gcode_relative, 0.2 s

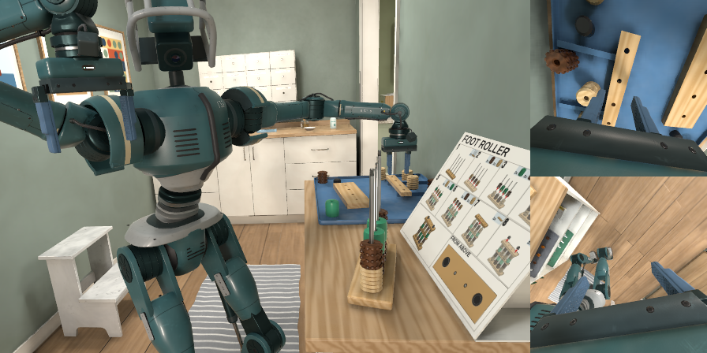R 259 -326 345, 0 0 -100, 0 -100 0, 110. L 351 667 83, 0 0 -100, -81 -59 0, 47. Base. Camera 841 -560 408, -66 71 -25, 74 67 -7

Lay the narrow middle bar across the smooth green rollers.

T2 G91 G1 X1.3 Y0.5 Z-15.7
